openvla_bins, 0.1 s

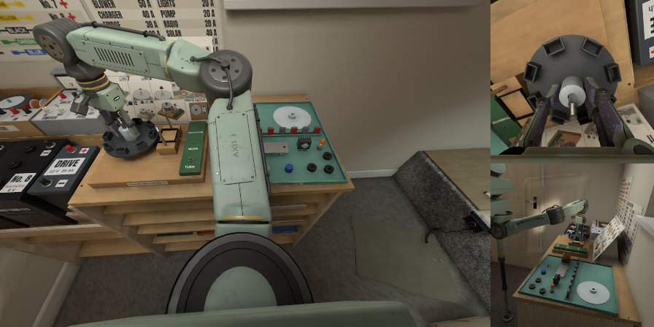R -379 -107 559, 0 62 78, -95 -24 19, 42. Base. Head -3 52. Camera 468, 0 -62 -78

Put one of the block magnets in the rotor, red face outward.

128 128 128 128 128 128 102 128 128 128 128 128
